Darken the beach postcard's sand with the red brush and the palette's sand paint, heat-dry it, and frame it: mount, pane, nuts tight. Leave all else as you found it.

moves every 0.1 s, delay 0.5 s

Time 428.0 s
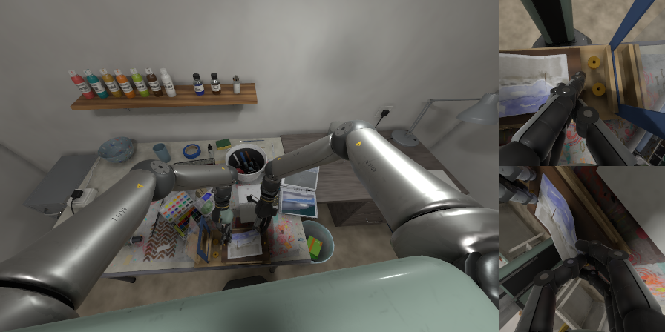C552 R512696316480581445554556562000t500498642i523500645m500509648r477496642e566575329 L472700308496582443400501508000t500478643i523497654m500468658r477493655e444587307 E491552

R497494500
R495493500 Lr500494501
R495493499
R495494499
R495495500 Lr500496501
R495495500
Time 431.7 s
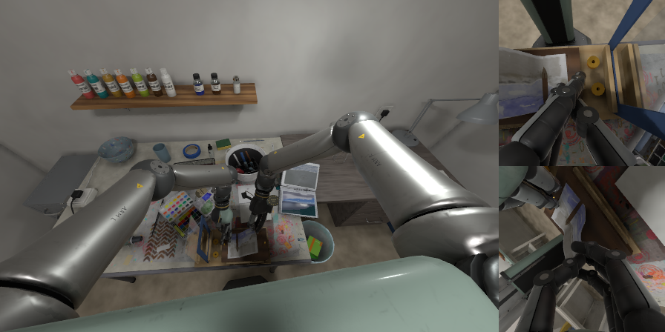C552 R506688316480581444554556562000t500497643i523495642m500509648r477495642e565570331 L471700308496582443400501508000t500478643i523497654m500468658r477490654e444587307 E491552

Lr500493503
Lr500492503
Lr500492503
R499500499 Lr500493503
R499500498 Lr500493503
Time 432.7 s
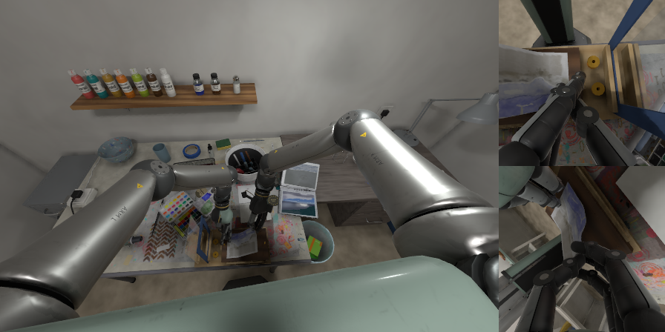C552 R506686316480581444554556562000t500497643i523494642m500509647r477495642e565569331 L471700308496582443400501508000t500478643i523497654m500468658r477491654e444587307 E491552

R500500502
R501501503 Lr500491502
R502502503
R503504502 Lr500490502
R504506501
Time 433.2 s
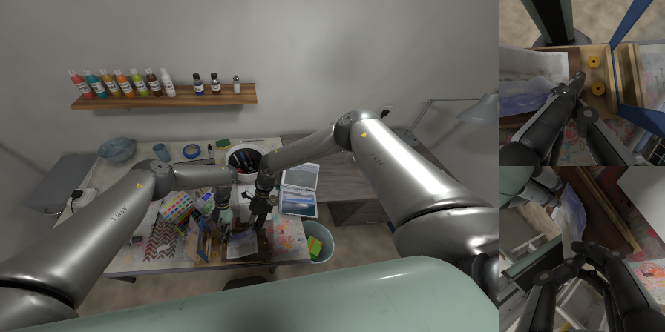C552 R506686316480581444554556562000t500497643i523494642m500509647r477495642e565569331 L471700308496582443400501508000t500478643i523497654m500468658r477492655e444586307 E491552

R504507500
R505508500 Lr500490502
R505508500
R504508500 Lr500489502
R503507500 Lr500488502
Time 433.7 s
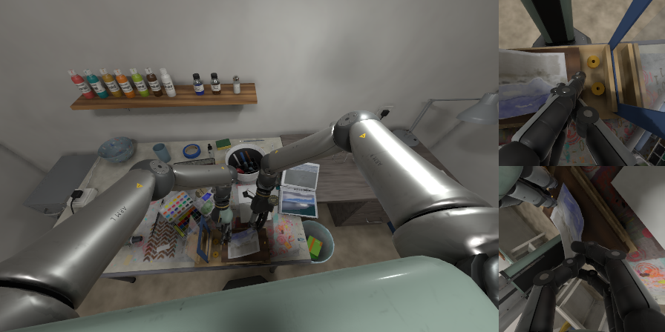C552 R508688317480581444554556562000t500497643i523494642m500509647r477495642e565569331 L471700308496582443400501508000t500478643i523497654m500468658r477492655e444586307 E491552

R503506500 Lr500489502
R503505500
R503505499
hold
Lr500488502
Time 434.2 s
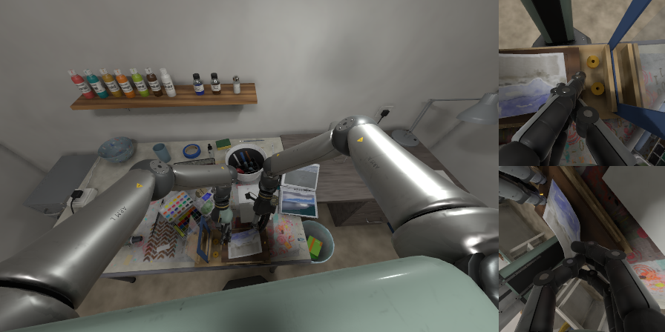C552 R510693317480581444554556562000t500497643i523494642m500509647r477495642e565573330 L471700308496582443400501508000t500478643i523497654m500468658r477491656e444586307 E491552

hold
hold
R500500500
hold
R500500499500501500500
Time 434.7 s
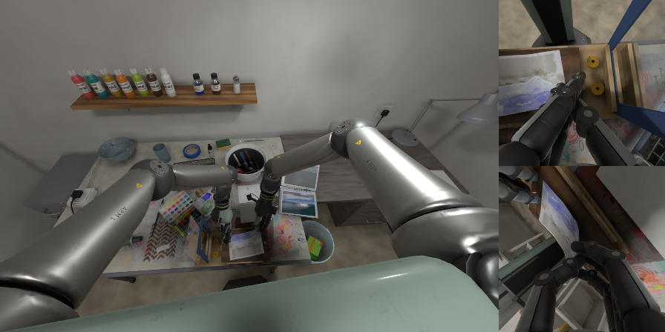C552 R512695317480581444554556562000t500497643i523494642m500509647r477495642e565574330 L471700308496582443400501508000t500478643i523497654m500468658r477491656e444586307 E491552

R500500498500503500500
R500500498500504500500
R500499498500505500500 Lr500489501
R500499498500505500500
R500500498500505500500
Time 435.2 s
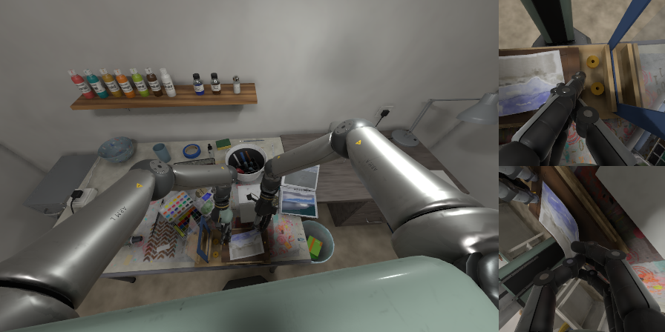C552 R512695317480581445555556562000t500497643i523494642m500509647r477495642e566574330 L471700308496582443400501508000t500478643i523497654m500468658r477491656e444586307 E491552

R500500498500505500500 Lr500491501
R500499498500504500500 Lr500489502
Lr500488502
Lr500487503
hold
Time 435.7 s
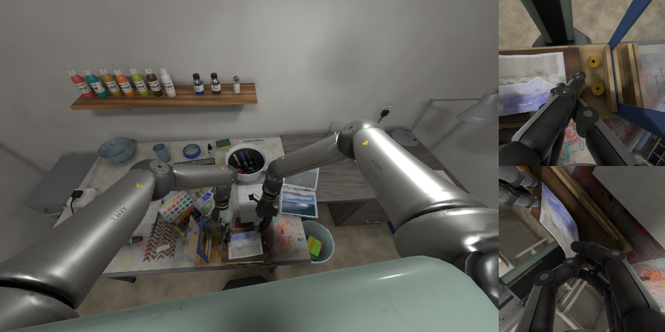C552 R512695317475581446560557557000t500497643i523494642m500509647r477495642e570575329 L471700308496582443400501508000t500478643i523497654m500468658r477491655e444586307 E491552

Lr500488503
Lr500491502
Lr500492501
R500500500
hold
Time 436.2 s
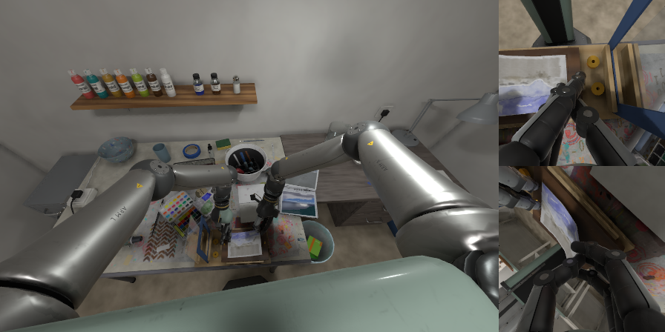C552 R512695316473581447562557555000t500497643i523494642m500509647r477495642e573575329 L471700308496582443400501508000t500478643i523497654m500468658r477490655e444586307 E491552

Lr500491502
Lr500490502
hold
hold
L499504498
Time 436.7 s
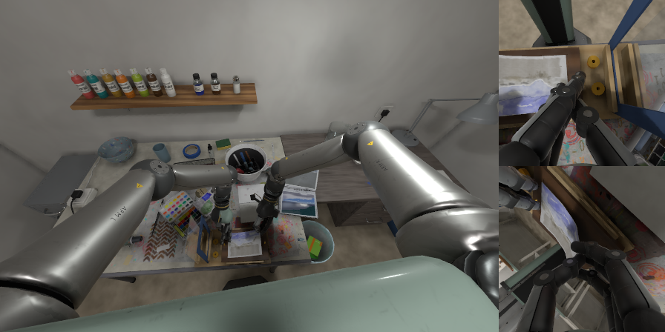C552 R512695316473581447562557555000t500497643i523494642m500509647r477495642e572575329 L471700308496582443400501508000t500478643i523497654m500468658r477491655e444586307 E491552

R499500500 L499501497r500490503
R498500500 L500498497
R498499499 L503496495r500492502
L507497491
R500499498501501500500 L510498489r500506499
L512499488r500508498
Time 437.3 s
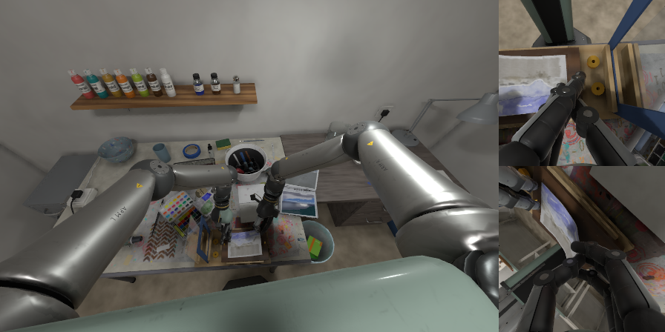C552 R512695316473580447562557555000t500497643i523494642m500509647r477495642e572575328 L471700308496582443400501508000t500478643i523497654m500468658r477490655e443586307 E491552

L512500489r500508498
L509501491r500504499
L507500494
L504500496
hold
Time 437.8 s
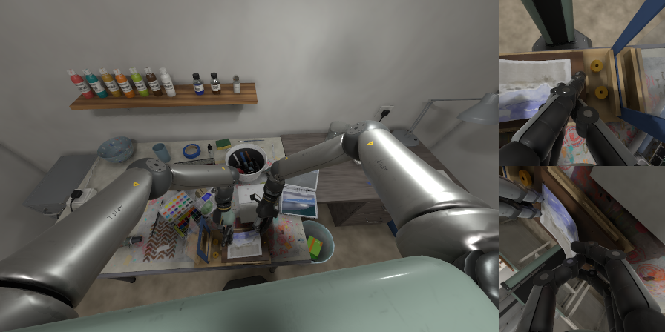C552 R512695316473581448562556555000t500497643i523494642m500509647r477495642e573575328 L475699305496582443400500508000t500478643i523497654m500468658r477485657e443586307 E491552

hold
L499499499
hold
hold
hold
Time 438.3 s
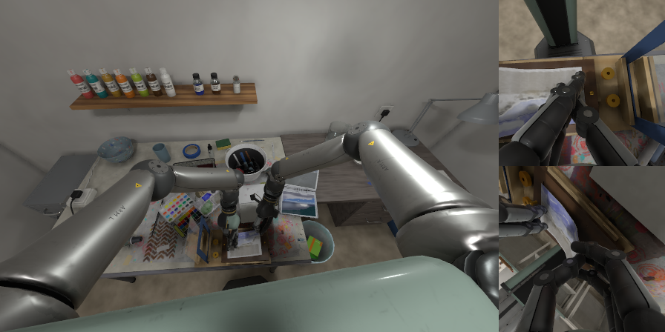C552 R512695316472581448562556555000t500497643i523494642m500509647r477495642e573575328 L479699302495582443400500508000t500478643i523497654m500468658r477491655e444587306 E491552

R500500498500501500500
R500501498500502500500
R500501498500502500500
hold
hold
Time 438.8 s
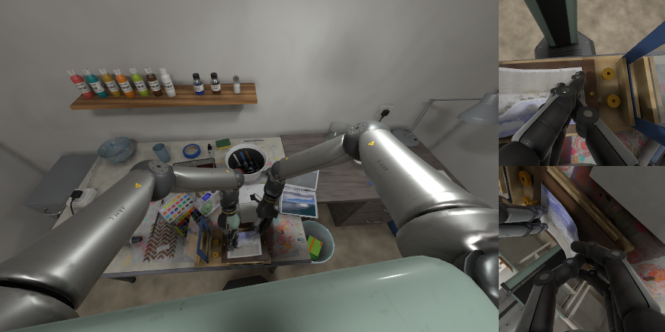C552 R512695316472581448562556555000t500497643i523494642m500509647r477495642e573575328 L479699302496582443400500508000t500478643i523497654m500468658r477491655e444587306 E491552

Rt500511494
hold
hold
L499501499
L499504499
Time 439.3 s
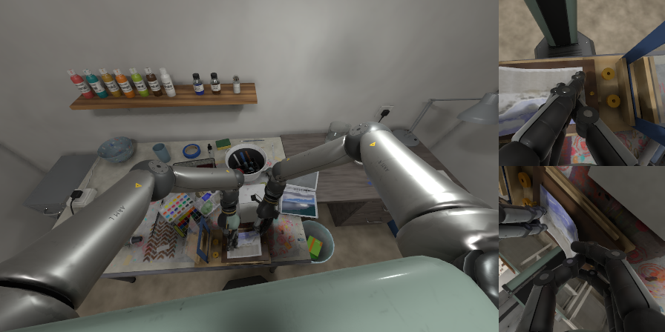C552 R512695315471581448563557553000t500497643i523494642m500509647r477495642e574575327 L479699302496582443400500508000t500478643i523497654m500468658r477491655e444587306 E491552

L500505498
L500505498
hold
R499500499
R499501499 Lr500497501
R500503499 Lr500496501
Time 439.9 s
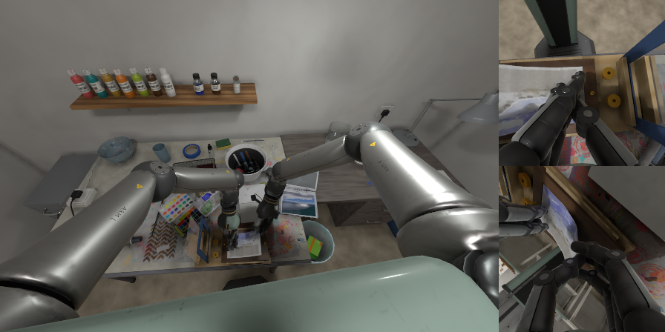C552 R512695316471581448563557553000t500497643i523494642m500509647r477495642e574575328 L479700302496582443400500508000t500478643i523497654m500468658r477492655e444587306 E491552

R500503499500501500500
R500503499 Lr500495501
R500504499
R499504499 Lr500494501
Lr500494502
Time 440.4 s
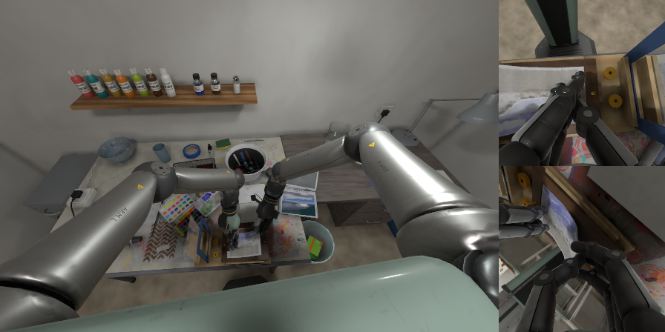C552 R512696316471581448563556553000t500497643i523494642m500509647r477495642e574576328 L479700302496582443400501508000t500478643i523497654m500468658r477493655e445588306 E491552

hold
Lr500493502
Lr500493501
Lr500490502
Lr500489502
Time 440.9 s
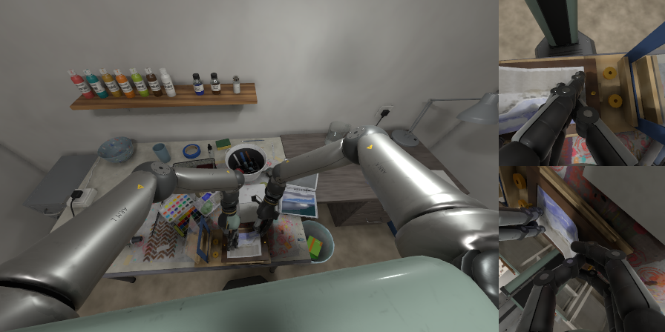C552 R512698316471581449564557552000t500497643i523494642m500509647r477495642e573577327 L479700302496582443400501508000t500478643i523497654m500468658r477493655e445588306 E491552

R499499499 Lr500492501
Lr500494501
Lr500493501
Lr500492501
hold
hold
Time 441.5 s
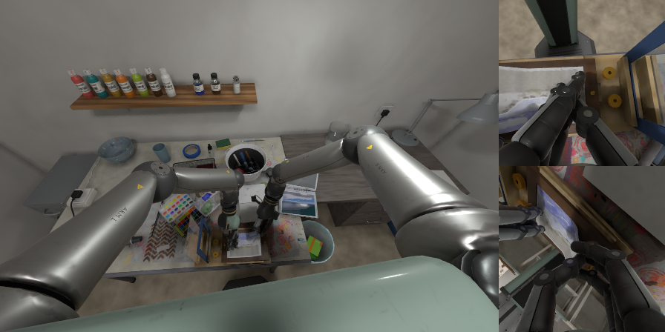C552 R512698316471581449564557553000t500497643i523494642m500509647r477495642e573578327 L479700302496582443400500508000t500478643i523497654m500468658r477493655e445587306 E491552

R499500499 Lr500491502
R500501500 Lr500490502
R500502500
R499502500500499500500
R499501500 Lr500490503
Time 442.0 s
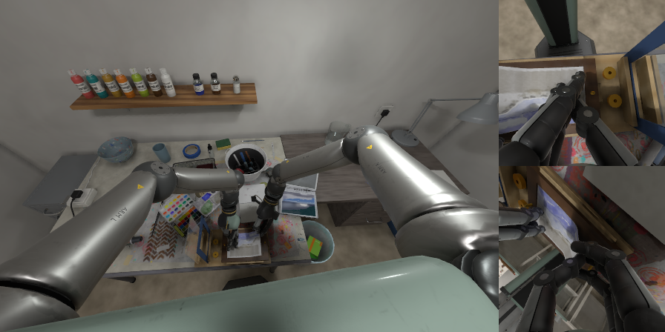C552 R512698316471581449564557553000t500497643i523494642m500509647r477495642e573577327 L479700302496582443400501508000t500478643i523497654m500468658r477492655e445588306 E491552

hold
Lr500492502
Lr500491502
Rt500508496m500482491 Lr500492501
R496496497t500503499m500494498 Lr500490502
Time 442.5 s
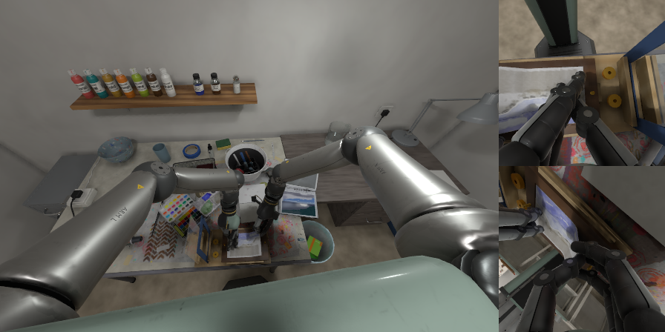C552 R512699316471581448563557553000t500497643i523494642m500509647r477495642e573578327 L479700302496582443400500508000t500478643i523497654m500468658r477491655e445588306 E491552

R493494495t500499500m500501500
R493495495i500501500r500501500
Rt500498500i500502500r500502500 Lr500491502
Rm500500499 Lr500493501
Rt500496500i500504501m500502500r500504501 Lr500492501
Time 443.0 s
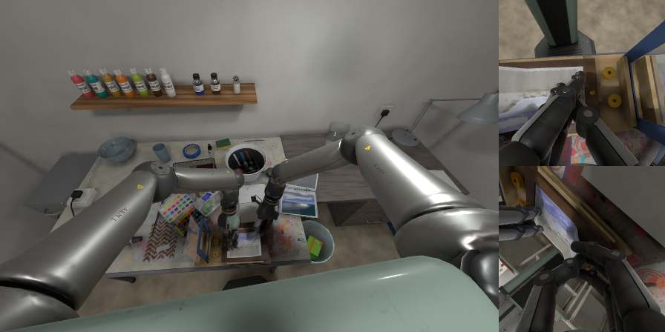C552 R512698316471581448563557553000t500497643i523494642m500509648r477495642e572578327 L479700302496582443400500508000t500478643i523497654m500468658r477492655e445587306 E491552

Rt500491500i500511502m500506499r500510502 Lr500490501
R499500498t500488501i500516504m500510500r500516504 Lr500488502
R501501499t500486501i500519503m500513499r500519503 Lr500489502
R503502500i500514503m500511500r500515503 Lr500491502
R504503501t500493501i500509502m500508499 Lr500491502
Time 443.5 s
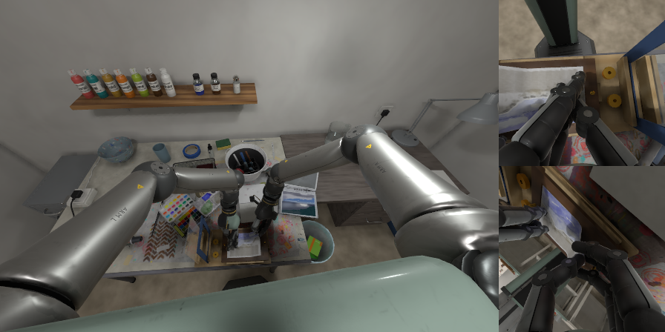C552 R510697315471581448563556553000t500495643i523496642m500511647r477496642e572577328 L479700302496582443400500508000t500478643i523497654m500468658r477492655e445587306 E491552

R504503503
R504501503m500503499
Rm500502499r500501500 Lr500490502
Ri500501500m500501500r500501500
hold
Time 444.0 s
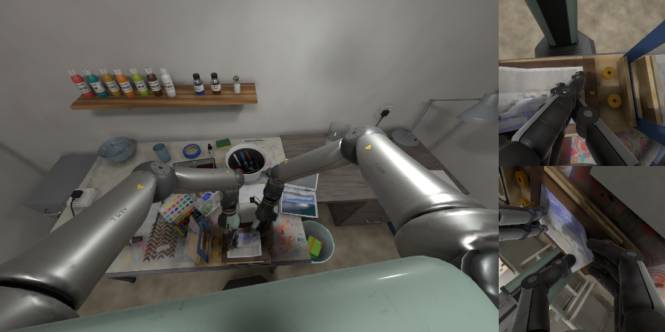C552 R511698314471580448563557553027t500480644i523518646m500525647r477518646e573578327 L479700302496582443400500508000t500478643i523497654m500468658r477491655e445587306 E491552

R501499501t500497500i500503500m500503500r500503500
R499499500t500494500i500506500m500506500r500506500
R497498498t500491500i500509500m500511500r500509500
Rt500492500i500508500m500511500r500508500
Rm500509500
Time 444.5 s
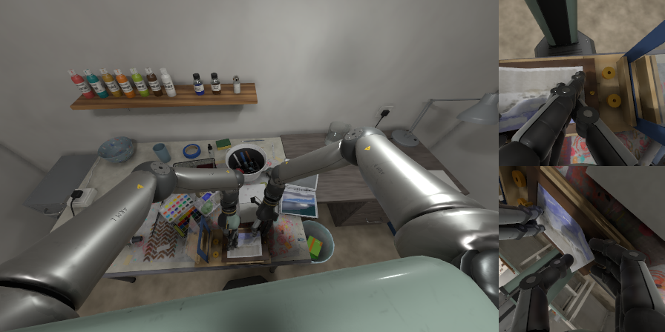C552 R511699315471580448563557553029t500479645i523520647m500525646r477520646e573578327 L479700302496582443400500508000t500478643i523497654m500468658r477491655e445587306 E491552

R501500502
R503500504m500502500
R503499502m500496500
R503499501m500494500 Lr500489502
Rm500494500
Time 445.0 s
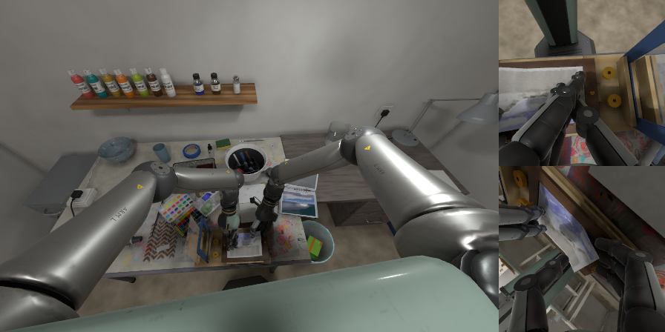C552 R511698314471580448563557553047t500470645i523529647m500534646r477529647e572578327 L479700302496582443400500508000t500478643i523497654m500468658r477491655e445587306 E491552

R500500500
hold
hold
R507494500m500499500 L499500498
R514488500 L500494498
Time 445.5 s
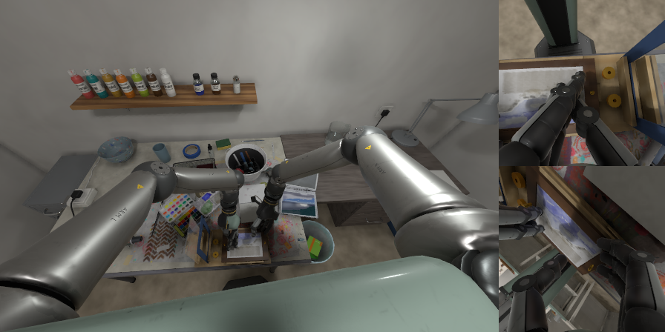C552 R512698316471581448563557553047t500469645i523530647m500533646r477530647e573578327 L479700302496582443400500508000t500478643i523497654m500468658r477491655e445587306 E491552

R520482501 L504484498r500491502
R524479500500501499500t500499500i500501500r500501500 L507474498r500504500
R524479500500503498500 L509466497500495500500r500509498
R520482500499506496500t500498500i500502500m500501500r500502500 L512459496499489499500r500507499e476478507
R512487500497513492500t500496500i500503500m500503500r500503500e519497494 L511456496498484498500r500505499e468472505
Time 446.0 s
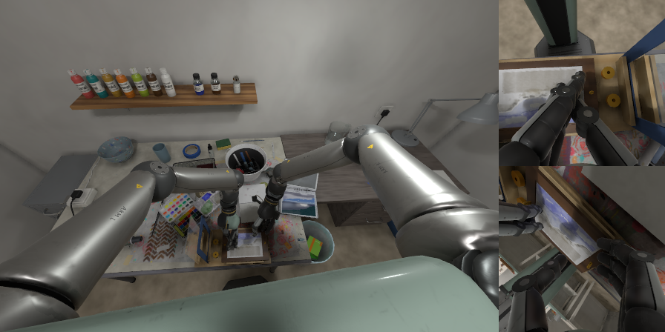C552 R515696316471581448563557553044t500469645i523530647m500530646r477530647e576575327 L479699302496582443400500508000t500478643i523497654m500468658r477483657e444587306 E491552

R505491501495522487500t500498500i500501500m500502500r500501500e518506492 L510453496498480497500e459475501
R501495500494529482500t500496500i500504500m500504500r500504500e513509493 L505454497498478496500e451483495
R497498500493532480500t500499500i500502500m500502500r500502500e507508495 L498458498498478496500
R495499500493533480500t500496500i500505500m500505500r500505500 L489463500498478497500
R494499500493534480500t500498500i500501500m500502500r500501500 L482466501498477497500
